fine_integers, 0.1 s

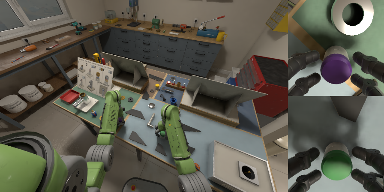R 445 -53 44, 0 0 -100, -10 99 0, 44, tips 18 -30 146, 18 30 147, -18 30 147, -18 -30 147. L 489 273 45, 0 0 -100, 86 51 0, 45, tips 18 30 146, 18 -31 147, -18 -31 147, -18 30 147. Base. Head 11 47. Camera 111 16 760, 67 13 -73, 19 -98 0
44526,-5334,4428,-1597,31346,57,4444,1842,-3018,14641,1842,3026,14682,-1842,3026,14681,-1842,-3023,14683,48910,27250,4471,15502,27304,-67,4515,1819,3026,14604,1842,-3089,14678,-1842,-3059,14681,-1842,3032,14689,0,0,0,1944,8202

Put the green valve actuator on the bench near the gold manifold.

44500,-5327,4381,-1600,31351,58,4330,1842,-2767,14643,1842,2741,14684,-1842,2741,14684,-1842,-2739,14686,48935,27258,4468,15506,27317,-65,4357,1817,2821,14653,1842,-2776,14675,-1842,-2755,14684,-1842,2729,14691,-16,8,2,1944,8202
